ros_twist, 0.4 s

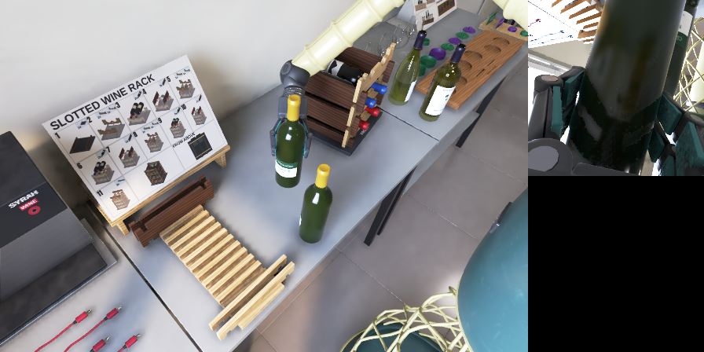R 666 -29 1034, -57 72 -39, -79 -62 0, 73. Base. Camera 276 491 1708, 43 -46 -77, -73 -68 0

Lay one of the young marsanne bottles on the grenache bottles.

twist: {linear: {x: -0.004, y: 0.002, z: 0.003}, angular: {x: 0.00, y: 0.00, z: 0.00}}
gripper: {position: 0.064}
cmd_vel: {linear: {x: 0.000, y: 0.000}, angular: {z: 0.000}}
